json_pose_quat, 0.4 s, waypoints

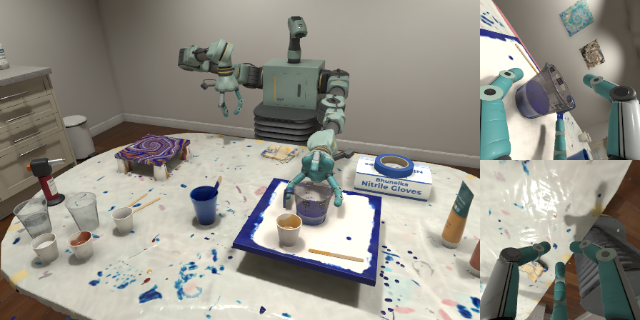R 469 -150 899, 3 6 -100, -100 8 -3, 36, tips 0 -26 147, 23 13 147, -22 13 147. L 923 288 903, 100 9 0, 0 0 100, 112, tips 0 50 149, 61 -35 147, -62 -35 147. Camera 1600 403 1336, -80 -37 -47, -39 92 -4
{"right": {"position": [0.469, -0.150, 0.899], "rotation": [0.034, -0.679, 0.734, 0.011], "gripper": 0.036, "thumb": [0.000, -0.026, 0.147], "index": [0.023, 0.013, 0.147], "middle": [-0.022, 0.013, 0.147]}, "left": {"position": [0.923, 0.288, 0.903], "rotation": [0.478, 0.477, 0.521, 0.522], "gripper": 0.112, "thumb": [0.000, 0.050, 0.149], "index": [0.061, -0.035, 0.147], "middle": [-0.062, -0.035, 0.147]}}

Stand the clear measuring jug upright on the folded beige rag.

{"right": {"position": [0.470, -0.151, 0.899]}, "left": {"position": [0.923, 0.289, 0.903], "gripper": 0.100, "thumb": [0.000, 0.024, 0.145], "index": [0.064, -0.038, 0.147], "middle": [-0.064, -0.037, 0.147]}}
